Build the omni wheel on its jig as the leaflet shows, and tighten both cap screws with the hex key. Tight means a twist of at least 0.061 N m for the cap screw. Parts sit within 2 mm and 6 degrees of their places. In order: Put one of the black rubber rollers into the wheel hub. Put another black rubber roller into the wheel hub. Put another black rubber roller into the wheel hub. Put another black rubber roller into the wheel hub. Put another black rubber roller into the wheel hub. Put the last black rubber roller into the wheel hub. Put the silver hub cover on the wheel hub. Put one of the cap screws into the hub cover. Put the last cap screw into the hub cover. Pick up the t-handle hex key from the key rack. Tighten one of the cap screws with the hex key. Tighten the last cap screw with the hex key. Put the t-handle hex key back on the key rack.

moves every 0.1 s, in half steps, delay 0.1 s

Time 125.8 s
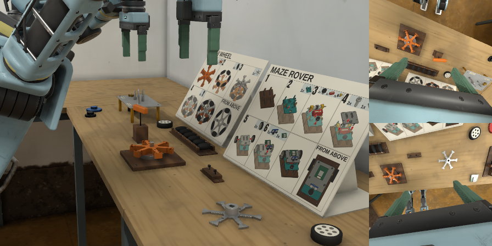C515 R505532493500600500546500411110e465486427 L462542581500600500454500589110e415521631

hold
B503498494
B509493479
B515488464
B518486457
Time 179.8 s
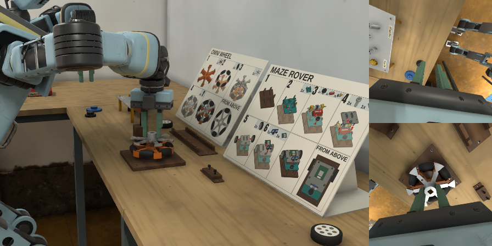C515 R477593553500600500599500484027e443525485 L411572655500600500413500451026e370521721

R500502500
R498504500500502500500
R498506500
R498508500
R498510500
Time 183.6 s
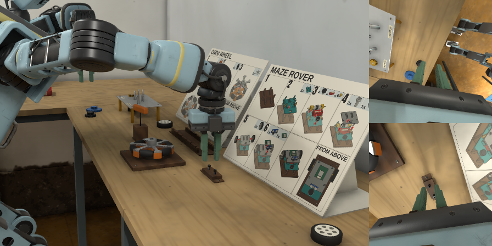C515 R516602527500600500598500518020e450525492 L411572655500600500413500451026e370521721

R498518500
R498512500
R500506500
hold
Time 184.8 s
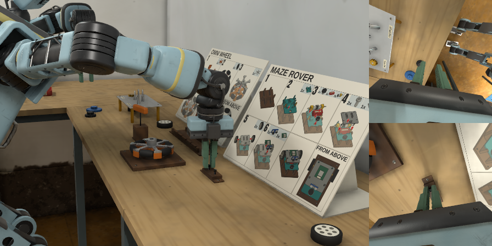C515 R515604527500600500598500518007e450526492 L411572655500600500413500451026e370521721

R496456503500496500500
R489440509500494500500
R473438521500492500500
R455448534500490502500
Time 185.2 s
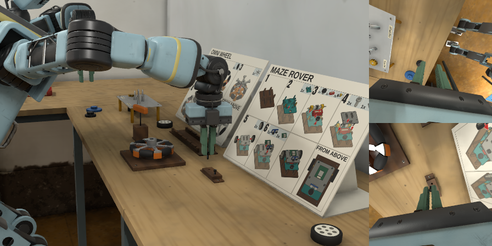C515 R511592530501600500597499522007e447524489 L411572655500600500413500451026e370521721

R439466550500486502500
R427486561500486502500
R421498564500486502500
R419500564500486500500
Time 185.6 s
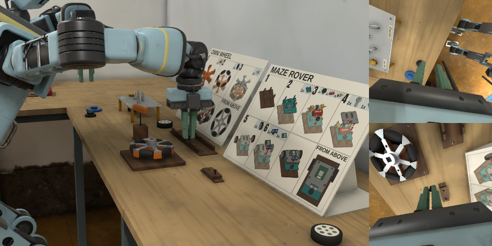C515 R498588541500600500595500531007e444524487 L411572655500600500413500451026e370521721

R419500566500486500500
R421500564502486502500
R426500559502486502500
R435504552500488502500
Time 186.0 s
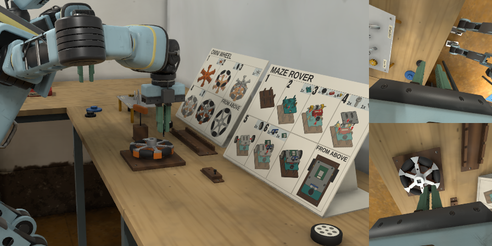C515 R481588555501600500591500541007e444521488 L411572655500600500413500451026e370521721

R454514538500492500500
R473524523502496500500
R488524511502498502500
R498518502
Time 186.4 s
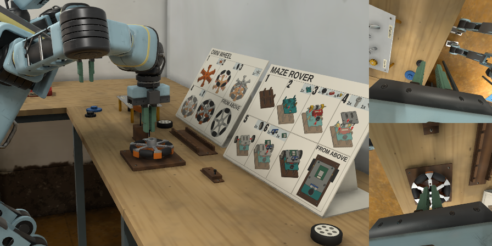C515 R474593560500600500589500545007e446518491 L411572655500600500413500451026e370521721

R502508500
hold
hold
hold
R500502498500500502500
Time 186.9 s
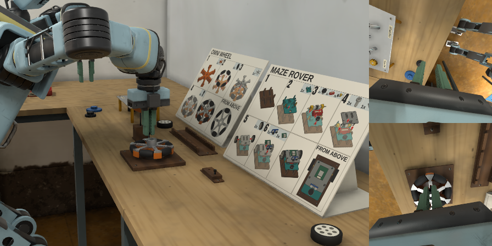C515 R474593560500600500589500545007e447518491 L411572655500600500413500451026e370521721

R500506498497500508500
R500508498495500509500
R500508500497500506500
R500508500
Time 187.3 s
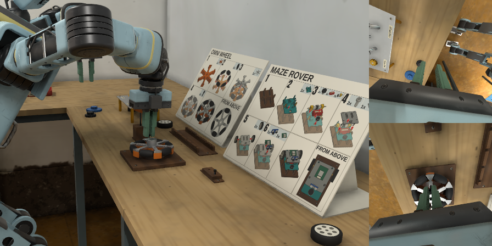C515 R474595560495600497589506545007e448517493 L411572655500600500413500451026e370521721

R500510500
R500510500
R500512500
R500510500
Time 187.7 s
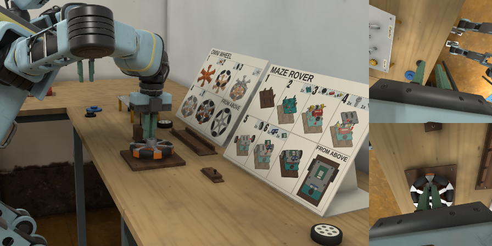C515 R474597560495600498589506545007e449518494 L411572655500600500413500451026e370521721

R500506500
hold
hold
hold
R500502500500500500515
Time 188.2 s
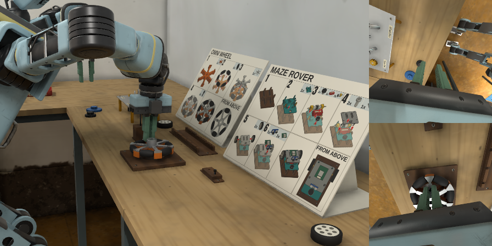C515 R474598560495600498589506545007e449518494 L411572655500600500413500451026e370521721

R500502500500500500509
R500500500
hold
hold
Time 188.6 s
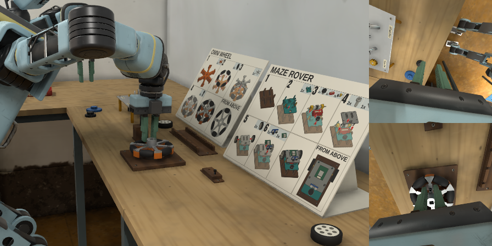C515 R474598560495600498589506545016e449518494 L411572655500600500413500451026e370521721

hold
R500494500
R500484500
R507474495
R516470484e490510485
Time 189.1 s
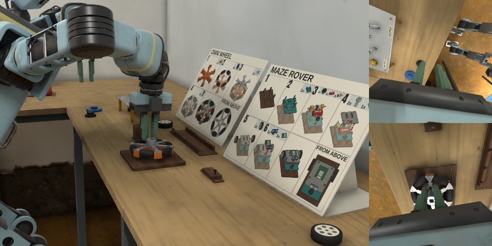C515 R474595560495600498589505545016e448518493 L411572655500600500413500451026e370521721

R533476468
R553490453
R569498439500500498500
R576502430501500496500
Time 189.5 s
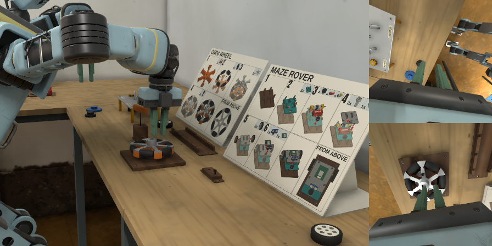C515 R485591550495600498589505545016e445523488 L411572655500600500413500451026e370521721

R579500424501498496504
R581500422501498496500
R583500422
R583502424501500496500
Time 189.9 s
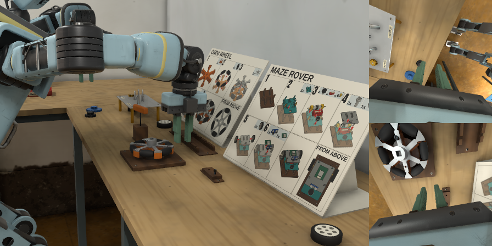C515 R502592534497600499589503546020e444526486 L411572655501600500413500451026e370521721

R578504432
R569508439
R553518455499500496500
R532534472
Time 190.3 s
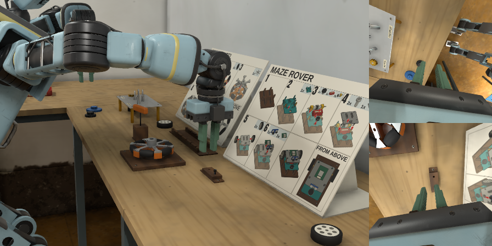C515 R517594521499600500589501546020e448525490 L411572655500600500413500451026e370521721

R516540486
R507530495500500498500
R502516498
R500506500
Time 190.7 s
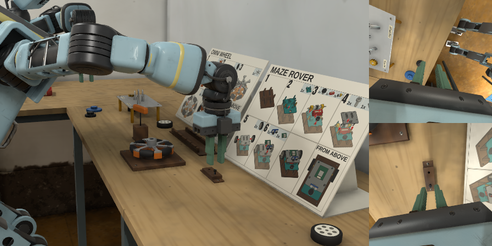C515 R519600519500600500589500546020e449527491 L411572655500600500413500451026e370521721

hold
hold
R500510500
R500520500
R500522500
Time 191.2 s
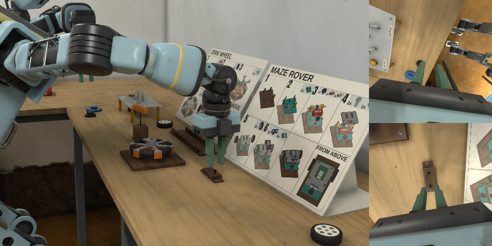C515 R519602519500600500589500546020e450527491 L411572655500600500413500451026e370521721

R500516500
R500510500
R500506500
hold
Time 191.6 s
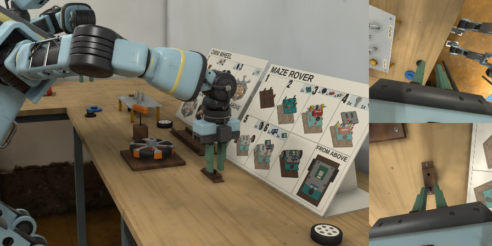C515 R519605519500600500589500546020e450528491 L411572655500600500413500451026e370521721

hold
R500500500500500500480
hold
hold
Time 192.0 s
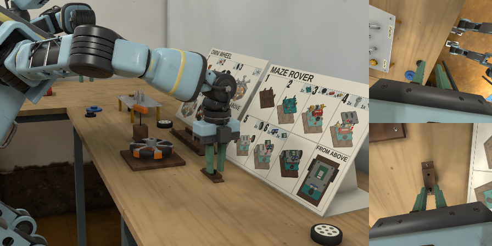C515 R519605519500600500589500546008e450528491 L411572655500600500413500451026e370521721

hold
R500498500
R500488500
R498474500
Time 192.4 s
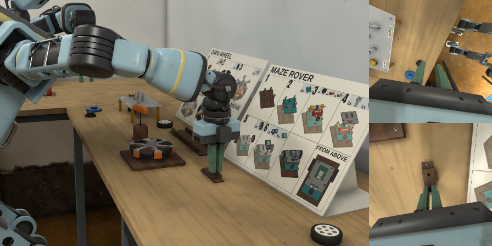C515 R519603519500600500589500546007e450528491 L411572655500600500413500451026e370521721

R494452503
R485436510
R464438525
R444452541
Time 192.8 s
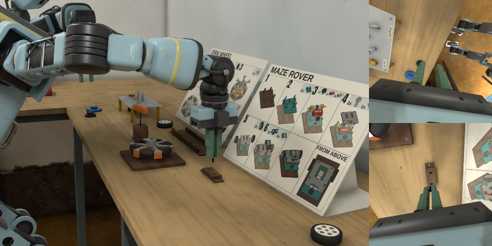C515 R515592522501600500589499546007e446526488 L411572655500600500413500451026e370521721

R426474553500498502500
R413490559
R409500560
R409502562
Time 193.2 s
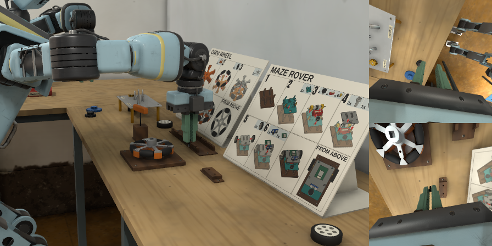C515 R497588534501600500589500546007e441532481 L411572655500600500413500451026e370521721

R413502559
R420504554
R442514539
R465524523
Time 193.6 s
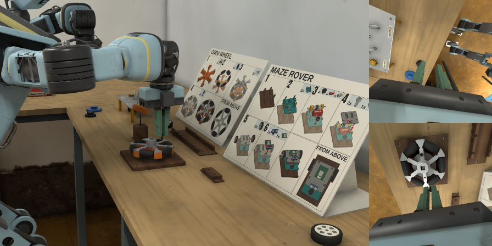C515 R481590545501600499589500547007e439535480 L411572655500600500413500451026e370521721

R482524512
R496518503
R500510502
hold
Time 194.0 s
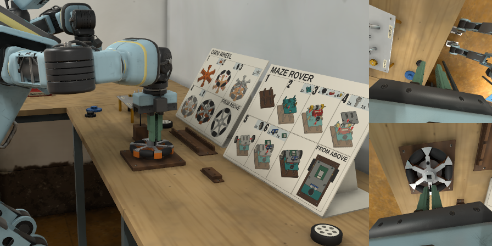C515 R479594546500600500589500546007e440536480 L411572655500600500413500451026e370521721

hold
hold
R500502498
R498504498
R498506500
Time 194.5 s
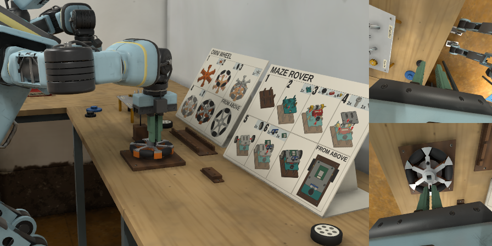C515 R479594546500600500589500546007e440536480 L411572655500600500413500451026e370521721

R500508500
R500510500
R500510500
R500510500
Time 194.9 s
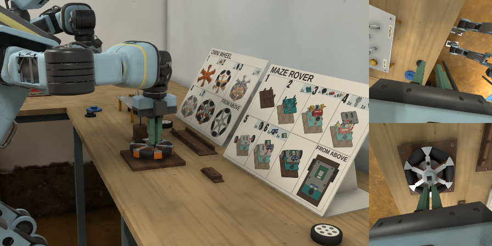C515 R479596546500600500589500546007e440537480 L411572655500600500413500451026e370521721

R500510500
R500508500
R500504500
R500502500
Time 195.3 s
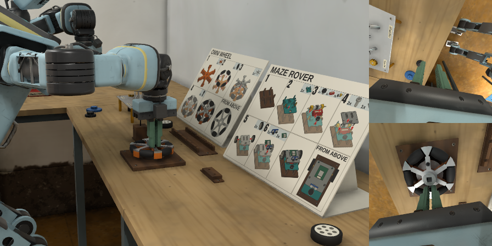C515 R479598546500600500589500546007e440537480 L411572655500600500413500451026e370521721

hold
hold
hold
R500500498500500500514
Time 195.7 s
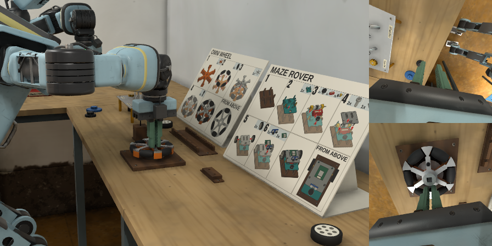C515 R479598546500600500589500546008e440537480 L411572655500600500413500451026e370521721

R500500498500500500509
R500500500
hold
R500494500
